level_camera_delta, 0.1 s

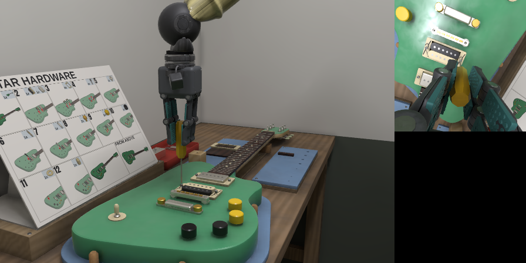R -36 207 806, 0 100 0, -94 0 35, 20. Base. Camera 379, 0 24 97, 100 0 0

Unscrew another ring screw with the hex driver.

R500504500500513500480 B500500500
